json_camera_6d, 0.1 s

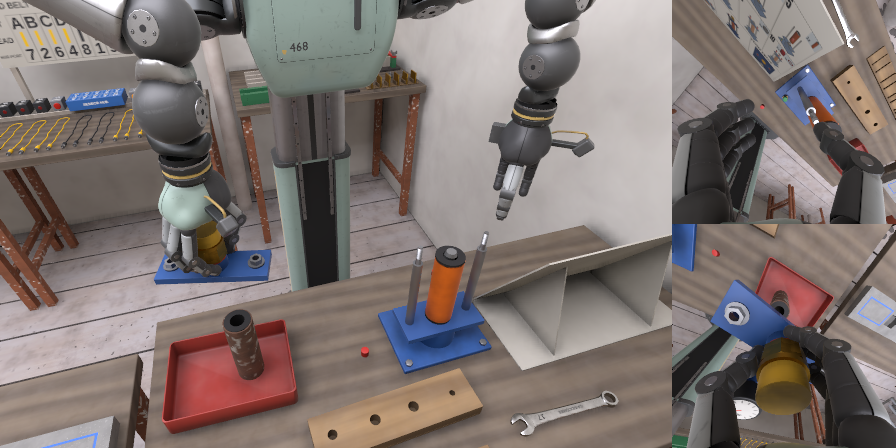R -188 46 583, -3 75 67, -69 47 -55, 37, tips 0 -30 145, 23 9 147, 0 25 146, -23 16 146. L 308 -48 695, 3 78 63, -48 56 -67, 69, tips 0 44 145, 23 -42 146, 0 -42 147, -23 -42 147. Base. Camera 734, -3 -78 -62
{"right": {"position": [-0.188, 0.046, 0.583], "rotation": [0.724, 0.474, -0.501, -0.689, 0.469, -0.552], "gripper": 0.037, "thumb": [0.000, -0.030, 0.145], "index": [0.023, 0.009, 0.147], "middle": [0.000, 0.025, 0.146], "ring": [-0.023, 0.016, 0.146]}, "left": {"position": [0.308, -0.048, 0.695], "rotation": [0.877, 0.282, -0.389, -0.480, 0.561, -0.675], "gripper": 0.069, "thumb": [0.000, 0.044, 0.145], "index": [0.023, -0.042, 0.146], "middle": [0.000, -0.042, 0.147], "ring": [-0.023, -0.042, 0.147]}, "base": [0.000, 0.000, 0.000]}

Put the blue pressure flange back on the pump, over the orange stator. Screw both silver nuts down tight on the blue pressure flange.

{"right": {"position": [-0.188, 0.042, 0.580], "rotation": [0.724, 0.478, -0.497, -0.689, 0.471, -0.551], "gripper": 0.023, "thumb": [0.000, -0.009, 0.138], "index": [0.023, 0.001, 0.144], "middle": [0.000, 0.011, 0.142], "ring": [-0.023, 0.004, 0.141]}, "left": {"position": [0.308, -0.048, 0.695], "rotation": [0.878, 0.280, -0.388, -0.478, 0.563, -0.674], "gripper": 0.069, "thumb": [0.000, 0.044, 0.145], "index": [0.023, -0.042, 0.146], "middle": [0.000, -0.042, 0.147], "ring": [-0.023, -0.042, 0.147]}, "base": [0.000, 0.000, 0.000]}
